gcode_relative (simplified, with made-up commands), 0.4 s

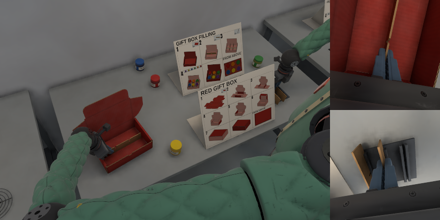R 287 -597 44, 0 0 -100, -45 -89 0, 2. L 728 246 40, -13 -40 -90, -95 32 0, 2. Base. Camera 227 562 1076, 34 -50 -80, -80 -60 4

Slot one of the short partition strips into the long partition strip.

T1 G91 G1 X-0.9 Y0.1 Z40.7 A0.0 B0.0 C0.0 S0.0
T2 G91 G1 X0.0 Y0.0 Z0.0 A0.0 B0.0 C0.0 S0.5
